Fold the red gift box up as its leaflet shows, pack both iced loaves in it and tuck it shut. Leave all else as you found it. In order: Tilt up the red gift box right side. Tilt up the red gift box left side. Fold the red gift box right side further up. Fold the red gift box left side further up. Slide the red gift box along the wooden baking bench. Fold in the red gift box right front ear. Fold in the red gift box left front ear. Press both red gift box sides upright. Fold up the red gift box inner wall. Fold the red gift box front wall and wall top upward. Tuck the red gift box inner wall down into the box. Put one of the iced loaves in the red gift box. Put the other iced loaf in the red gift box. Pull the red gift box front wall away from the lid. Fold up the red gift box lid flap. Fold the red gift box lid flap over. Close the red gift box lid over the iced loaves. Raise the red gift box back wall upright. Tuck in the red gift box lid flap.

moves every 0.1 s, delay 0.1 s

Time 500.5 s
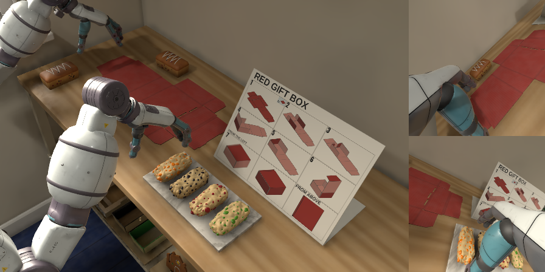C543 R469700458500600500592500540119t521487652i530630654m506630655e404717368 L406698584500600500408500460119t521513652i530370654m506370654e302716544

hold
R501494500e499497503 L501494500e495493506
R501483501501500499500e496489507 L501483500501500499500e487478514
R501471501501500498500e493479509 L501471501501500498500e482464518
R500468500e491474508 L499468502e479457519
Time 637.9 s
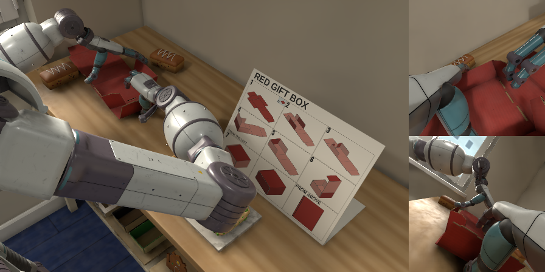C543 R442721537467582547454443567086t521505653i530612655m506612654e510671391 L420720568506598483419495442119t522545629i537323619m507310625e301691504

R498501502 Lm499505507
R496501506500501500500 L500505500m498505507
R494501509t502498500 L500506500
R494501510
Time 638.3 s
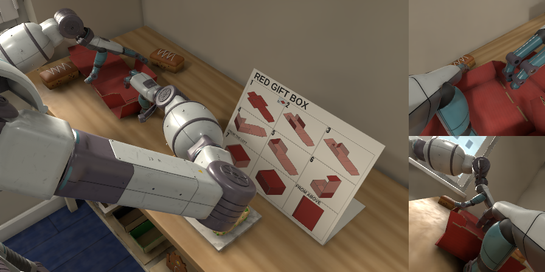C543 R442721538467582547454443568087t521505653i530612655m506612654e510670392 L420720568506598484419496442119t522545629i537323619m506311626e300691504

R494501510
R494501511501500501500
R493499510502500501500t501504500
R493496510504500502500t500507501
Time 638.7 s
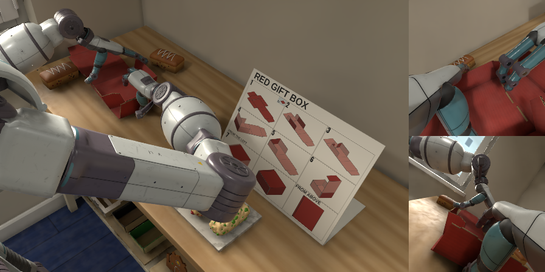C543 R440720541468583546454444569093t522498653i530612655m506612654e510668396 L420720568506598484419496442119t521545629i537323619m505311626e300691504

R493492510505500503500t499509501 Lm501499498
R493489509505500503500t499512501 Lm502496494
R493487509506500503500t499516501 Lm503495493
R492487510506500503500t499518501 L500505501499500500500i500500501m503498497
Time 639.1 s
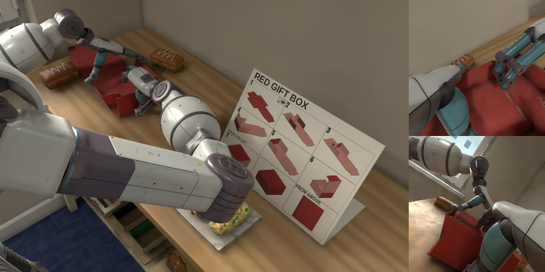C543 R440717542467581548455441567098t522493652i530612655m506612654e509670396 L420720568506598483419495442119t521545629i537323619m506308623e300691504

R491490510505500504500t500520501e485519498 Li500503505m501502502
R490490512506500504500t501521501e482522499 Li500505506m499504505
R490494511506499504500t501522501e480525498
Rt501518501e482524497 Li501500500m498504506
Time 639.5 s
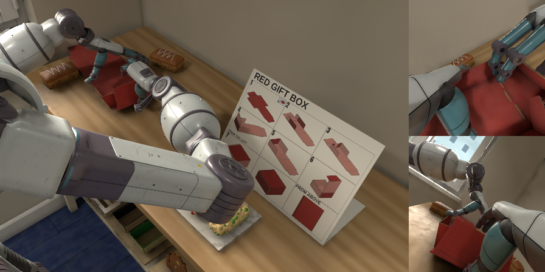C543 R439712544465578552456438565091t521500652i530612655m506612654e508670396 L420720568506598483419495442119t521545629i537323620m508308622e301691504

Li500500499m496506508
Rt501505500 Li498499499m494507509
Rt501501500 Li497500500m493511512
Rt501499500 Li498500500m494509509
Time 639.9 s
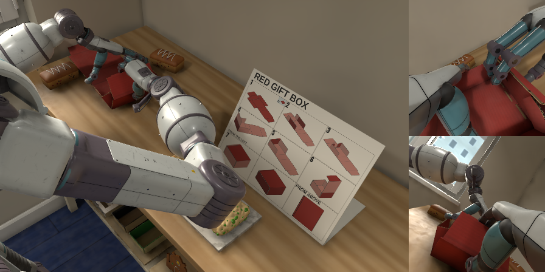C543 R437712546463576554457435562077t521514653i530612655m506612654e504675396 L420720568506598483418495442119t523545629i538323619m507308624e300691504

Rt501497500 Li500501501m495504504
Rt501497500
Rt502496500 Li501500500m505497497
Rt502497500 Li502500500m508498497
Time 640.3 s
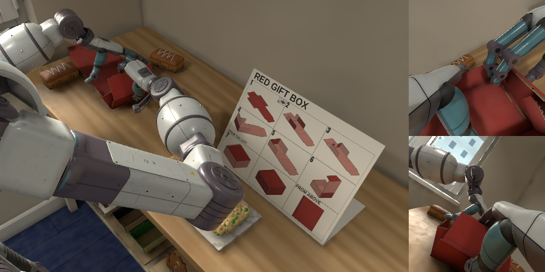C543 R437711546463575554457434562081t521510653i530612655m506612654e504676395 L420720568506598483418495442119t522545629i537323619m502311627e300691504

Rt501497500 Li502500501m511498497
Li502501502m509499497
Rt501499500 Li500503504m502501501
Li499502503m495502503
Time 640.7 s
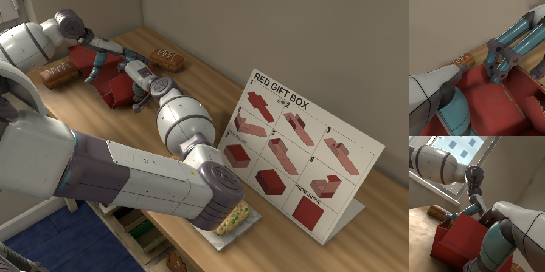C543 R437711546463575554457434562087t522505653i530612655m506612654e504676395 L420721568506598482419494442119t522545629i539321618m513308623e301691504

Li499500500m494501502
Rt500501500 L502503501t499500500m500500499
L504502502t501500500i501499499m504499498
Rt500502501 L505502502501500499500t500499500
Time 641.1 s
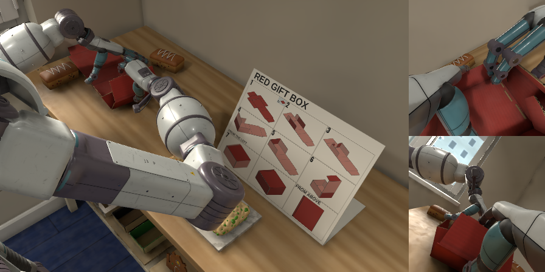C543 R437711546463575554457434562088t522503653i530612655m506612654e504676395 L420721568506598483419494442119t522545629i538321618m510309624e301691505

L505501502t499500500i501498498m503498498
Rt500503501 L505500502t499500500m501499498
L505500503501500498500i497504504m498510508
L505500503t499499500i495507505m494523515
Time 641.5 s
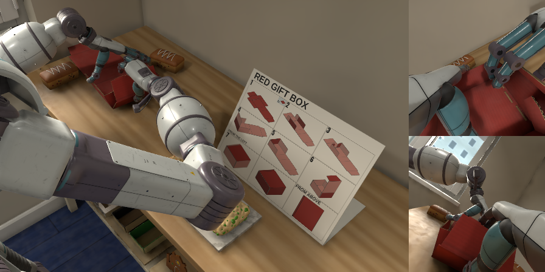C543 R437711546463575554457434562089t521503654i530612655m506612654e504676395 L422720569506598483419495442119t522545629i539321617m514307621e303691505

Rt501504500 L505501502i493511506m493522511
L504501501i495508503m495516503
Lt499499501i497508504m496509497
Li498507504m497510494
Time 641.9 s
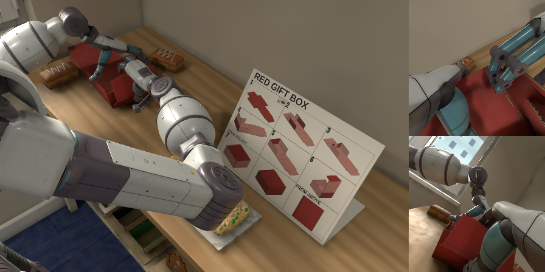C543 R437711546463575554457434562088t521504653i530612655m506612654e504676395 L424719570507598483418496442119t521545629i532332625m508331634e304691506

Rt501503500 Li499507504m497509495
Li499506503m498507497
Lt500498501i499503502
Li499501501m500503501
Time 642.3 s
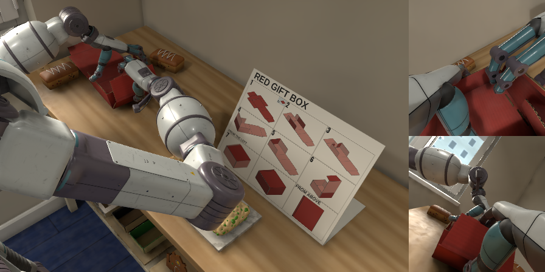C543 R437711546463575554457434562087t522505653i530612655m506612654e504676395 L424719570507598483418496442119t521545629i530340630m505342628e304691506

Lm500503502
Rt500502500 Lt501497502i500501501m501499503
R502501503 L500502501t501494505i500504505m501497503
R504500506501499501500t500501500
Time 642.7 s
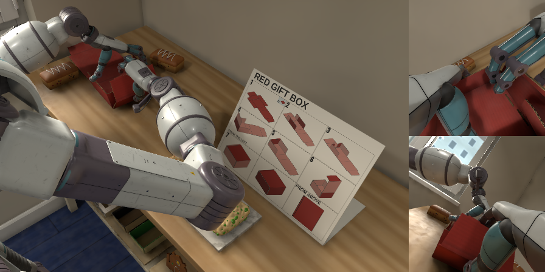C543 R437711546463575554457434562087t522505653i530612655m506612654e504676395 L424719570507598483418495442119t521545629i530341631m505343629e305691506

R503499506502499502500 L501503502i500499499
R500498505502499502500
R497497505503500502500 L501503501m500499500
R497497506503500502500 L501503501
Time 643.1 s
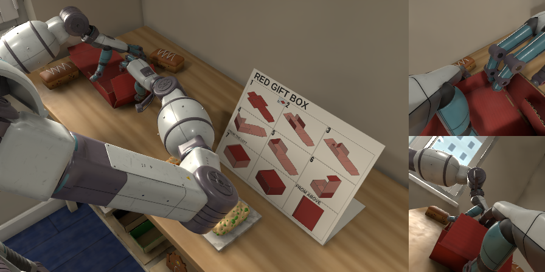C543 R438711548461573555458432560088t522504653i530612655m506612654e500680395 L424719570506598483419495442119t522544630i530341632m506340631e305691506

R496499505503500502500 L501503501t499494504
R496497507503500502500t500503500 L501503501
R495498507503500502500
R496498506t500504500
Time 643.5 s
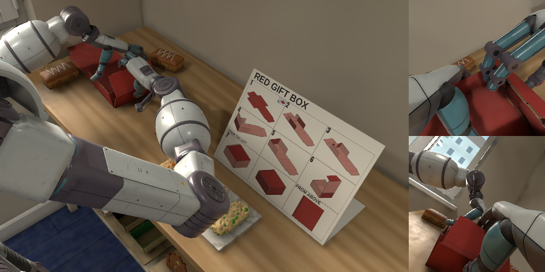C543 R436709550459570558460429557088t521503653i530612655m506612654e496685396 L424719571506598483419495442119t522543631i530340630m506339631e305691507

R497499504501501501500 L500503501502500498500t500495504
hold
R499501501
Rt501503501
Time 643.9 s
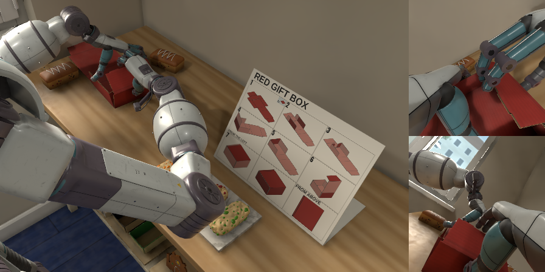C543 R435709551458568560461427556087t521504653i530612655m506612654e494686397 L424719571506598483419495442119t522543631i530340630m506339631e305691507

hold
R500501502501498500500 L500502500t499494505i500505503m500503502
R501501504 L500501500t499485510i500511506m500506503
R500501505500498500500 L500500500t499477514i500516508m500509504
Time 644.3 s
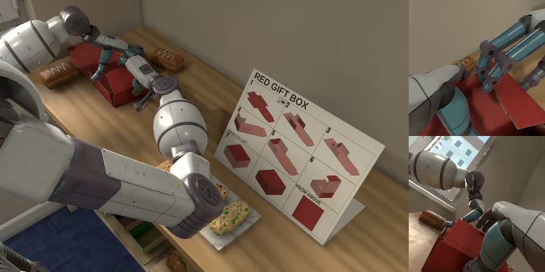C543 R435709552457568560460427555086t521505653i530612655m506612654e493687397 L424719571506598483419495442119t522543631i530342632m506341632e305691507

R500499505499499500500 L500500500i500513507
R499500504 L500502500m500505502
R499501504499500499500t499502500 L500503500t500490506i500507504
Lt500494504i500505503m500501501
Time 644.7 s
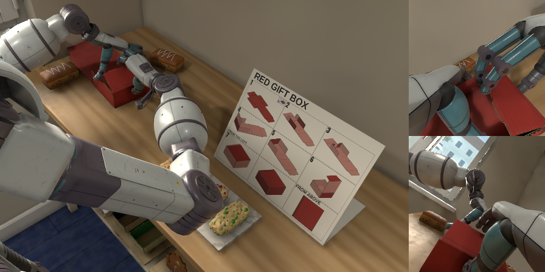C543 R435709553457569558460427556086t522505654i530612655m506612654e493686399 L424718571506598483419495442119t522534637i530349636m506348635e305690507

Rt499501500 Lt500497502i500503502m500499501
R500500501 Lt500501499i500501501m500498500
Rt498501500 Lt500504497i500499500m500497500
Ri500493500m500494500
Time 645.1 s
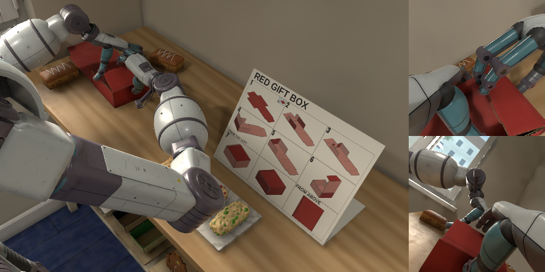C543 R435708553457570558459428556087t522505654i530612655m506612654e494685399 L424718571506598483419495442119t522535636i529348636m506346636e305690507

Ri501484500m499488501 Lt500501500m500499500
Ri502492502m498492503
Ri502492502m498492503
Ri501492502m499492503 Li500501501
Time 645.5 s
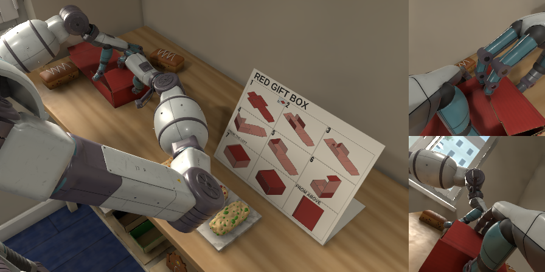C543 R435708553457569558459428556077t522504653i531601656m505602656e494685400 L424718571507598484419496442119t522538635i529347636m506345636e305690507

Ri500492501m500491502 Lt500498501
Ri499492501m500492502
Ri499491501m500491502 Lm500501501
Ri499490500m501490500
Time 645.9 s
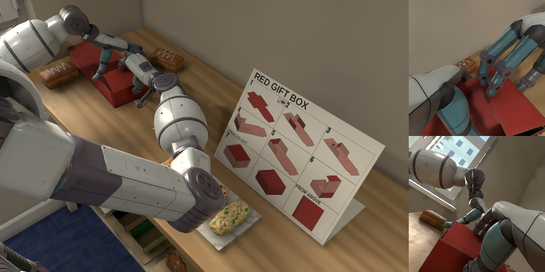C543 R435708553457569558459428556070t521503653i531591658m504595660e494685400 L424718571507598484419496442119t522538634i529347636m506345636e305690506

Ri500487498
Rt499504500i499485497
Rt499505500i499487497m500495499
hold
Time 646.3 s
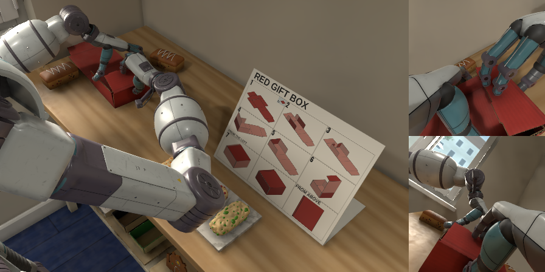C543 R435708553457570558459428556061t521502653i530576656m505590660e494685400 L424718571507598484419496442119t522538634i529347636m506346636e305690507

Ri500495499
R499501502499500499500
R497503504493500495500
R496505505488500491500i500498500e532454524
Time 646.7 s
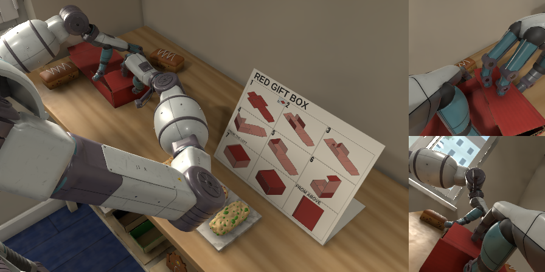C543 R435709554458571557458430557053t521505653i530569655m504587660e494685400 L424718571507598484419496442119t522538634i529347636m506346636e305690507

R497506506486500489500e531446530
R496509506485500489500i500498500e525445534 Lt499498502
R497508506485500489500e519444537
R497508505484500489500e510449537
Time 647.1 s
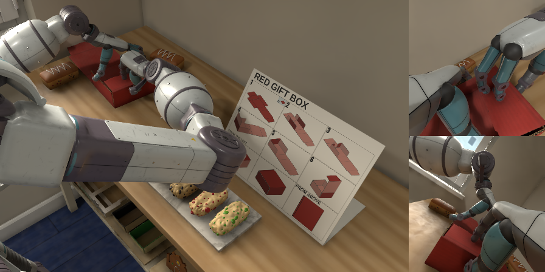C543 R433712555470586541449449569051t521506653i530567655m504587660e506665411 L424718571507598484419496442119t522538635i529347636m506346636e305690507

R497511505484500489500i500501500e501460536 Li501502501
R496514507484500489500i500503500e494470535 Lt500498501i501502502m500501501
R496509508485500488500i500505500e490473535
R497507507486500489500i500506500e489478531
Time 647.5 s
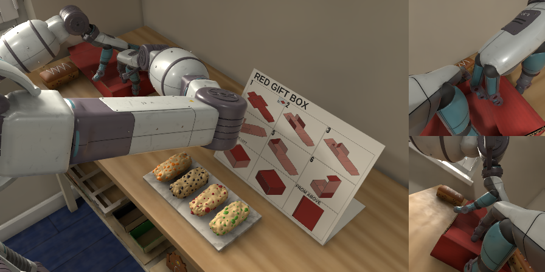C543 R433716557484596521443473578051t521506653i530568654m504587660e507647426 L424718571507598484419496442119t522538635i530346636m506346637e305690507

Re492487519
R500502501i500500501 Lt500498502i499503501m500501501
Ri500492499
Ri500492499 Lm500502501
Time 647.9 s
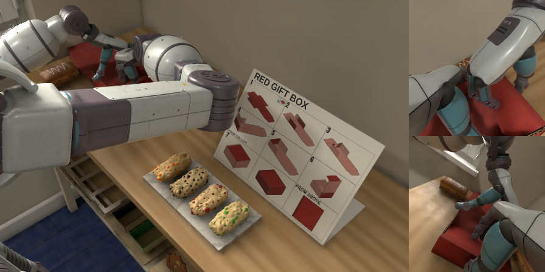C543 R432718558491599511442485580053t521507653i530573655m504587660e504641434 L424718571507598484419496442119t522538635i530347636m506346637e305691507

R501502500t501507500i500499499m501484494
R503504498499500499500t501509500m501481494
R505506495498500499500t501504500 L500500500
R506507494498500499500t500507500i500497499m501497498
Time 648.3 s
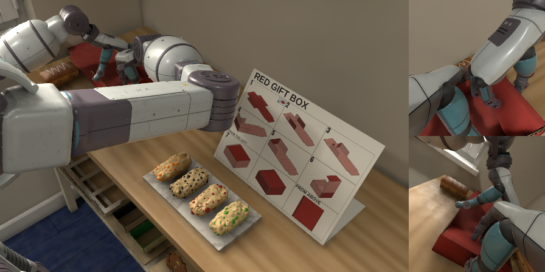C543 R433718557492599511442487580041t521511653i530571655m505574656e504641434 L424718571507598484419496442119t522538636i530347636m506346638e305690507

R506508494t500509500i500495499m501497498 L499500501
R506508495499500499500 L499500501
R506508495498500499500
R506508494498500498500
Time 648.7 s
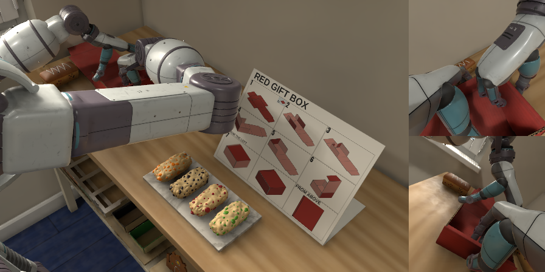C543 R435721555493599509441489580030t521520653i530570655m506571654e505642433 L424718571507598484419496442119t523538636i530347636m506347638e305690507

R506508494t500506500i499493499m500494500
R506509494498500499500t500507500i499491499
R506509494497500498500t500507499i499490498m500494499
R504509496493500495500t500505499 Lm500502501
